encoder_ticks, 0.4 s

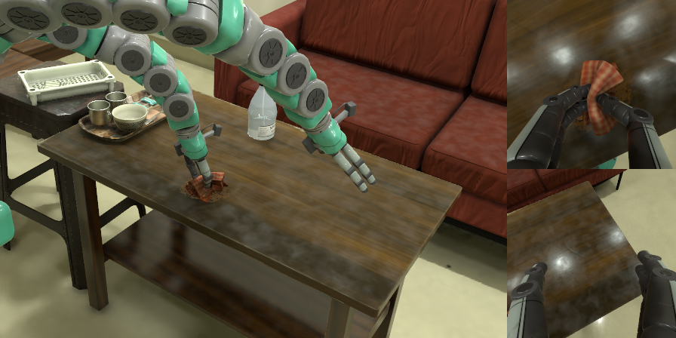R joints 10 14 29 19 125 -7 -82, 668 -665 200, 52 -26 -82, -44 -90 0, 126, tips 0 -75 146, 12 74 146, -12 74 147. L joints -18 27 -16 9 2 16 110, 664 -311 20, 20 -17 -96, -49 -87 6, 0, tips 0 14 144, 12 -4 147, -12 -2 145. Camera -344 -1029 859, 73 42 -54, 53 -85 6
2165,2209,2376,2269,3469,1972,1114,126,0,-75,146,12,74,146,-12,74,147,1839,2360,1867,2146,2075,2227,3302,0,0,14,144,12,-4,147,-12,-2,145

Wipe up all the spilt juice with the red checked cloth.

2165,2209,2376,2269,3467,1972,1115,126,0,-76,146,12,74,146,-12,74,146,1823,2354,1861,2155,2080,2221,3326,0,0,-14,129,12,20,133,-12,19,134
